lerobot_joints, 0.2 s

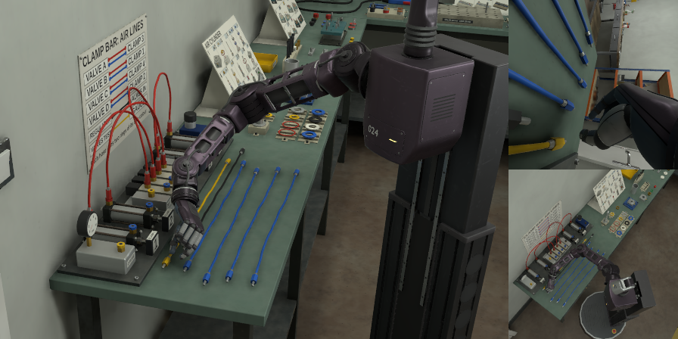R joints 41 54 -67 78 -46 35 38, 528 -200 46, 68 21 -70, -23 97 7, 10, tips 13 24 104, 13 56 105, 5 36 62, -8 33 56, -18 33 50. Torso joints 770. Base. Camera 1131 990 924, -50 -74 -45, -84 55 3
{"j1.pos": 41.4, "j2.pos": 54.3, "j3.pos": -67.4, "j4.pos": 78.5, "j5.pos": -45.6, "j6.pos": 34.7, "j7.pos": 38.2, "grip.pos": 12, "thumb_x.pos": 12.7, "thumb_y.pos": 23.7, "thumb_z.pos": 104.4, "index_x.pos": 13.0, "index_y.pos": 55.9, "index_z.pos": 105.1, "middle_x.pos": 5.1, "middle_y.pos": 36.5, "middle_z.pos": 62.1, "ring_x.pos": -8.1, "ring_y.pos": 33.4, "ring_z.pos": 55.9, "little_x.pos": -18.1, "little_y.pos": 33.2, "little_z.pos": 50.3, "t1.pos": 769.8, "forward.pos": 0.0, "left.pos": 0.0, "turn_left.pos": 0.0}

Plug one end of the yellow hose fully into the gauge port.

{"j1.pos": 41.2, "j2.pos": 54.4, "j3.pos": -65.8, "j4.pos": 73.4, "j5.pos": -46.5, "j6.pos": 38.0, "j7.pos": 31.8, "grip.pos": 13, "thumb_x.pos": 12.7, "thumb_y.pos": 22.8, "thumb_z.pos": 104.6, "index_x.pos": 12.3, "index_y.pos": 56.1, "index_z.pos": 104.9, "middle_x.pos": 4.7, "middle_y.pos": 36.7, "middle_z.pos": 61.9, "ring_x.pos": -8.1, "ring_y.pos": 33.3, "ring_z.pos": 56.0, "little_x.pos": -18.0, "little_y.pos": 33.2, "little_z.pos": 50.4, "t1.pos": 769.7, "forward.pos": 0.0, "left.pos": 0.0, "turn_left.pos": 0.0}
